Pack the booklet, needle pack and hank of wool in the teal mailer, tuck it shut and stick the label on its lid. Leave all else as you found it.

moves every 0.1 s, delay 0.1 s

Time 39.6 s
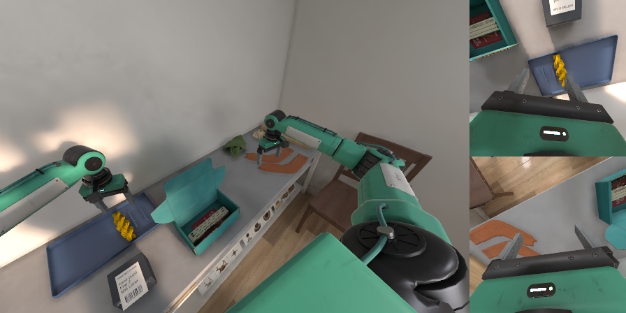C538 R541630409500600500415500447110e609583345 L394627341500600500407500463076e361578253

L465532520501482500500
L472541511501483501500
L478547503501484501500
L483550498501485501500
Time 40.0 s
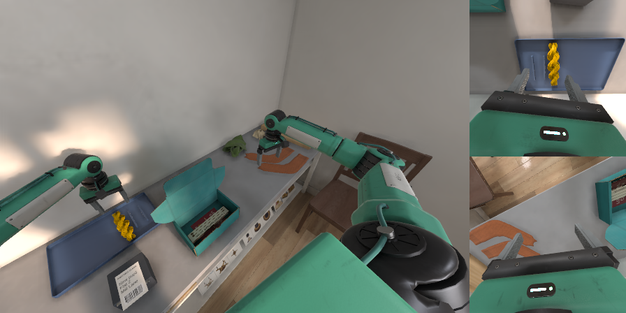C538 R541630409500600500415500447110e609583345 L380642349501600500420500440076e365583256

L485551496501486501500e508521501
L488550497500489500500
L490548497500492500500
L494539498
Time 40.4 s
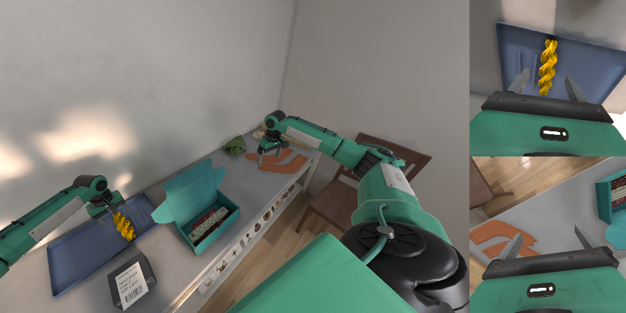C538 R541630409500600500415500447110e609583345 L373665348501600499433500426076e368592256

L498525500501499501500
L499512500501499501500
hold
L500499498
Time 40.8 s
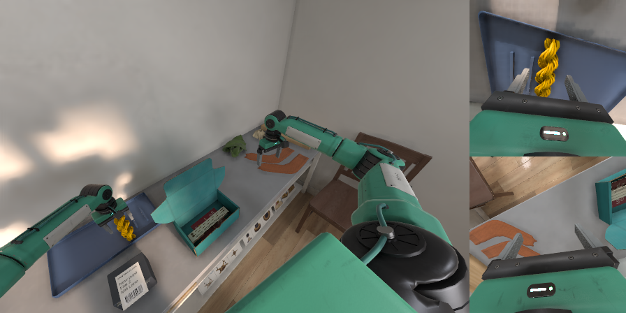C538 R541630409500600500415500447110e609583345 L372675349500600500435500424076e372598257

hold
L500500499500500500485
L496503504
L491507508500501500500
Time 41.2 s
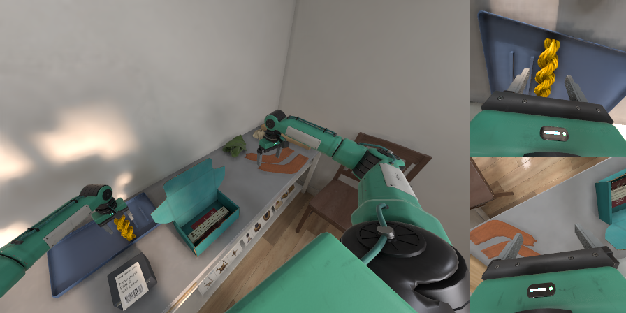C538 R541630409500600500415500447110e609583345 L372675349500600500435500424065e372598257

L489511510
L489515510501502500500
L493517505
L497517501500500500500
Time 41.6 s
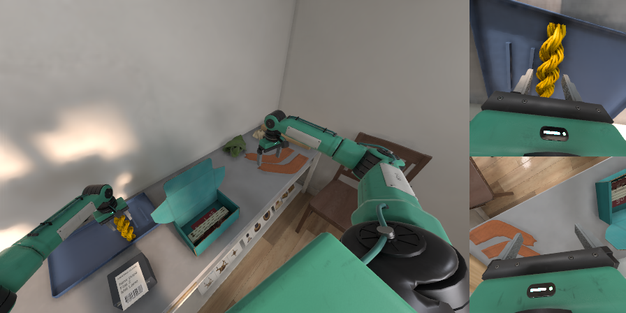C538 R541630409500600500415500447110e609583345 L367681353500600500434500425061e378600263

L499515499
L500512499
L500507498
hold
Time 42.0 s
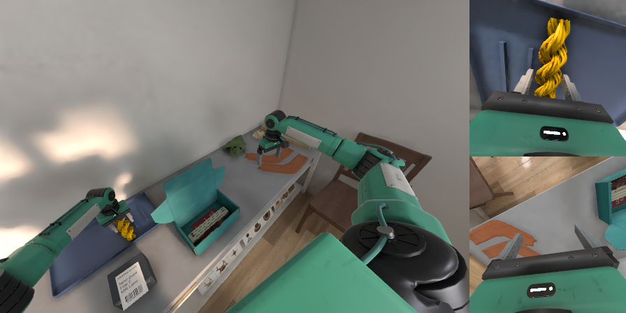C538 R541630410500600500415500447110e609583346 L366686355500600501434501425060e382602267

hold
hold
L500506497499500501485
hold
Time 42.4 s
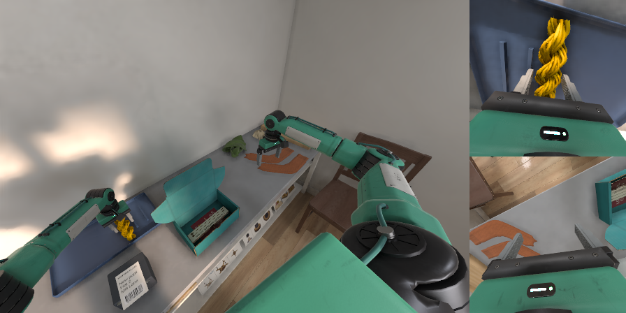C538 R541630410500600500415500447110e608583346 L367686355501600501434502425059e382602267

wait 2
L499504496
L499495496499500501490
L499484496e492491499
L500470498500501500500
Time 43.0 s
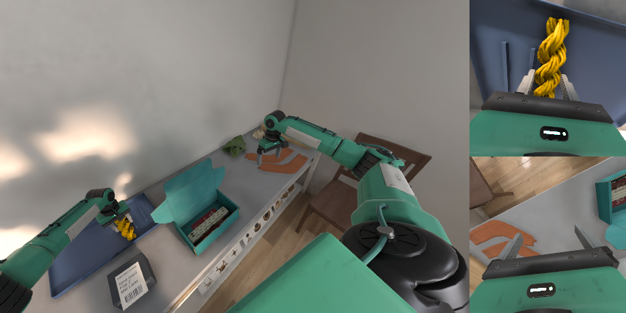C538 R541630410500600500415500447110e608583345 L367686354500600501434501425053e381602265

L501461497500504500500
L505457492500508500500
L510457487500513500500
L520471475499515499500e478488479
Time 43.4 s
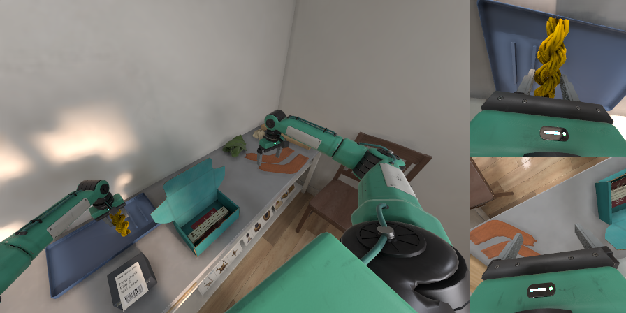C538 R541630409500600500415500447110e609583345 L368670353500600501429500429053e373595261

L530486465499515499500
L535494460500515499500
L535495459500515499500
L535496458499515499500
